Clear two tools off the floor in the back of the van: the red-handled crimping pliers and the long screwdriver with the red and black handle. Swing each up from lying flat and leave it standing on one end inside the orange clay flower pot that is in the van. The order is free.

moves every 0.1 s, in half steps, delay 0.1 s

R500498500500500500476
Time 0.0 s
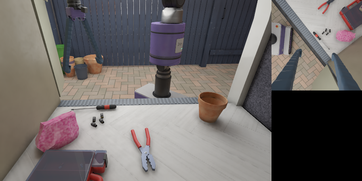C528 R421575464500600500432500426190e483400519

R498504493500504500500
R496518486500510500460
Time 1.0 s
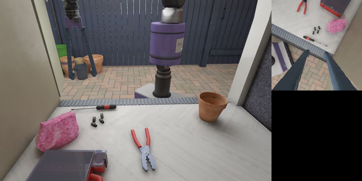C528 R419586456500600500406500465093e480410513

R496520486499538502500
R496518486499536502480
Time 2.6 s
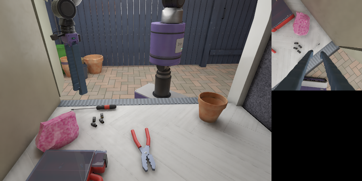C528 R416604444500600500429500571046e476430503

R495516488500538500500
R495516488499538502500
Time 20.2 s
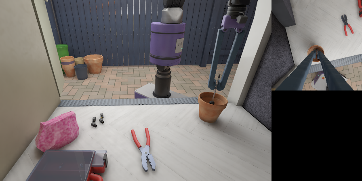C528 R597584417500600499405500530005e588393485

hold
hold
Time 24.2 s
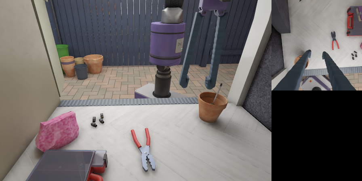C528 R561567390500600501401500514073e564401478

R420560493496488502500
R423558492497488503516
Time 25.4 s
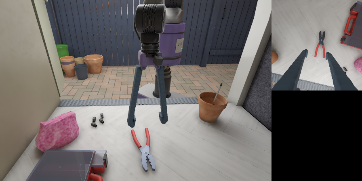C528 R511611383501600501401501485118e533442465

hold
hold
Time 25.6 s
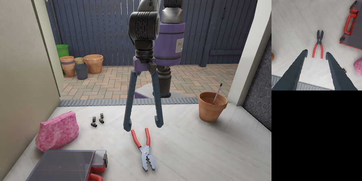C528 R506616382501600500401501484118e531446465

hold
hold
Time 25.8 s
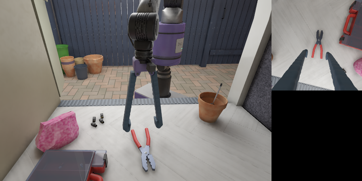C528 R506616382501600499401500484118e531445465

R494512500
R490528499500500500491
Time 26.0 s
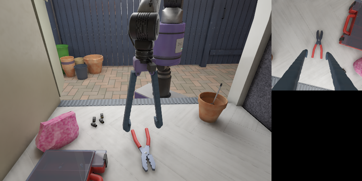C528 R506616382500600499401500484118e531445465

R490542499
R493544499
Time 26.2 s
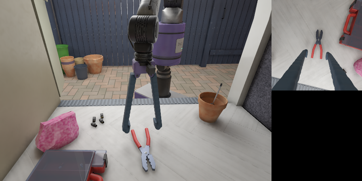C528 R505618382500600499401500484118e530448465

R497540500
R500530500
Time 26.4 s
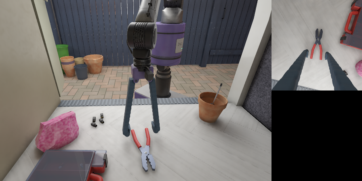C528 R504625382500600500401500484109e529453464

R501516498
R500510500
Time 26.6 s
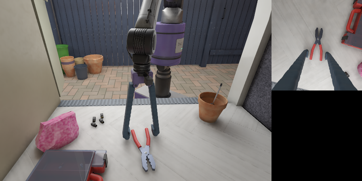C528 R504629382500600500401500484109e529456463

R499506502
R499502502
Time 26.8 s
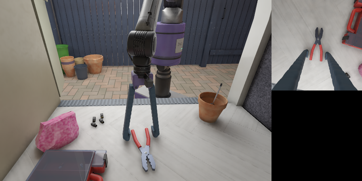C528 R504630382500600500401500484109e529457463

R500502500
R500502500
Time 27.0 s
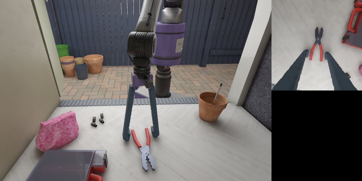C528 R504631382500600499401500484109e529458463

hold
hold
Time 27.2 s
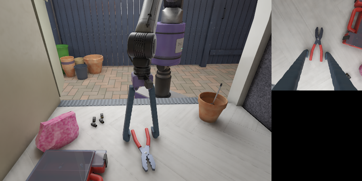C528 R504632382500600499401500484109e529458463

R500494500500500500460
R500496500500500500460
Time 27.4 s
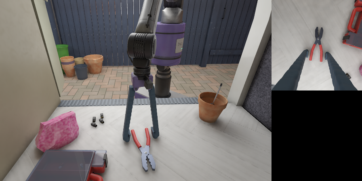C528 R504632382500600499401500484109e529458463

R500496500500500500460
R500498500500500500468
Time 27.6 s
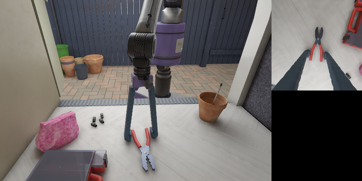C528 R504632382500600499401500484095e529458463

hold
hold
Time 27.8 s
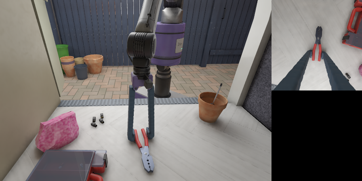C528 R504631382500600499401500484060e529458463

hold
R502500501500500500493
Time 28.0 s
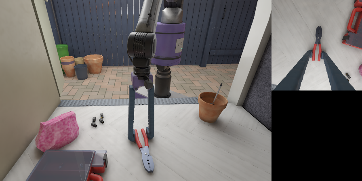C528 R504631382500600499401500484058e529458463

R502500501500500500504
hold
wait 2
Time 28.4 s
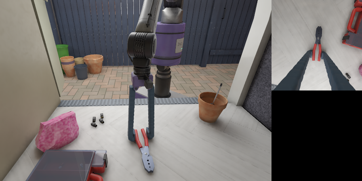C528 R504631382500600500401500484057e529458463

hold
R500486500
R500470500
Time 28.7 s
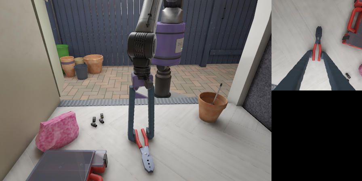C528 R504631382500600500401500484057e529458463

R500446497
R500432494
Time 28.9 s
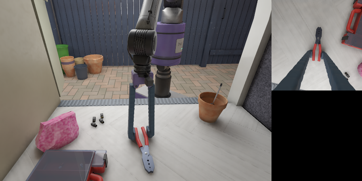C528 R504628381500600499401500484057e530456463

R502420486
R502414476
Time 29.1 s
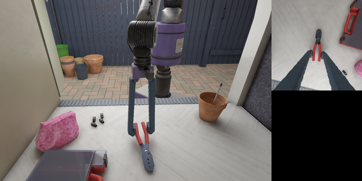C528 R504622381500600499401500484057e530451464

R504412464
R506416455
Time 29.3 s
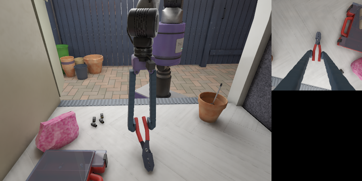C528 R504614378500600499401500484057e531447465

R511424447
R515430442
